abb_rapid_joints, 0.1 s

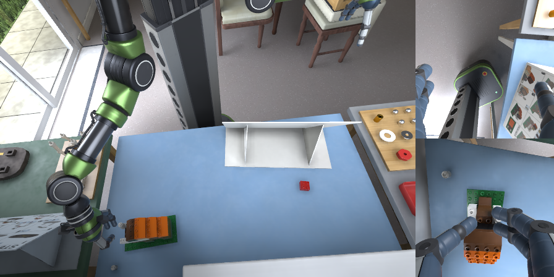R joints 66 6 74 36 -55 120, 320 -614 145, 2 0 -100, -94 34 -2, 19, tips 0 -19 145, 12 17 146, -12 18 146. L joints 54 -7 119 42 -107 105, 328 441 329, 0 0 -100, 82 -58 0, 126, tips 0 75 145, 12 -74 147, -12 -74 147. Torso joints 831. Base. Camera 634 -374 863, -46 24 -86, 60 79 -10
T_ROB_R: MoveAbsJ [65.6,5.9,74.1,35.7,-54.8,119.9], vmax, fine, tool0;
T_ROB_R: g_MoveTo 19.0;
T_ROB_R: Set_thumb [0.0,-18.5,145.5];
T_ROB_R: Set_index [11.5,17.3,146.4];
T_ROB_R: Set_middle [-11.5,17.9,146.3];
T_ROB_L: MoveAbsJ [54.1,-7.0,119.5,42.2,-106.6,105.4], vmax, fine, tool0;
T_ROB_L: g_MoveTo 126.1;
T_ROB_L: Set_thumb [0.0,75.2,145.4];
T_ROB_L: Set_index [11.5,-74.1,146.5];
T_ROB_L: Set_middle [-11.5,-74.1,146.5];
Set_torso [831.0];
Set_base [0.0,0.0,0.0];

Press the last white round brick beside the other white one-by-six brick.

T_ROB_R: MoveAbsJ [65.0,10.5,67.4,37.2,-47.1,122.5], vmax, fine, tool0;
T_ROB_R: g_MoveTo 19.2;
T_ROB_R: Set_thumb [0.0,-18.6,145.4];
T_ROB_R: Set_index [11.5,17.9,146.4];
T_ROB_R: Set_middle [-11.5,18.1,146.3];
